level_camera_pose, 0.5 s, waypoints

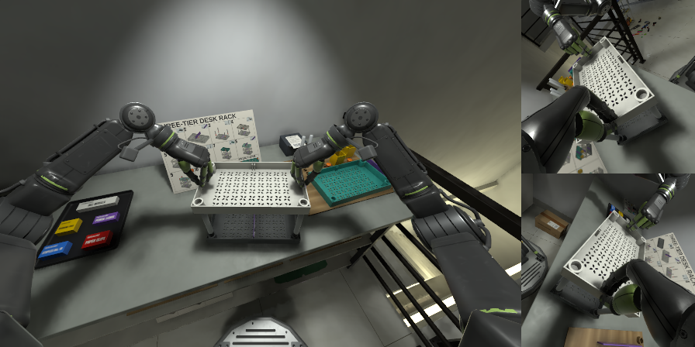R 131 377 367, 1 100 0, -100 1 -1, 0, tips 16 40 124, 24 53 126, 7 53 126, -10 43 56, -22 42 51. L -180 378 370, 1 100 1, -100 1 -1, 0, tips 16 -38 125, 25 -50 126, 7 -51 126, -10 -42 56, -22 -41 51. Base. Head 0 43. Camera 594, 0 68 73, 100 0 0
R533594342501600500400501499000t500500500i500500500m500500500r500500500l500500500 L455595343501600501400501499000t500500500i500500500m500500500r500500500l500500500 B500500500 E500500

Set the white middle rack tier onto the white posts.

R533599342501600500400501500000t502516493i499494498m499492496 L456600343t502482493i497508497m499507497 E501500
